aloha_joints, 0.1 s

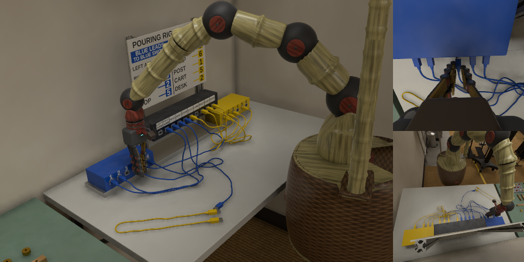R joints -10 44 19 72 0 44 25, 719 119 62, 0 0 -100, -27 -96 0, 14. Torso joints 252. Base. Camera -66 1212 864, 40 -80 -44, -90 -42 -6
[-0.169, 0.762, 0.338, 1.263, 0.002, 0.770, 0.436, 0.10, 0.252, 0.000, 0.000, 0.000]

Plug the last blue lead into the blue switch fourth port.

[-0.167, 0.769, 0.334, 1.256, 0.001, 0.777, 0.434, 0.06, 0.252, 0.000, 0.000, 0.000]
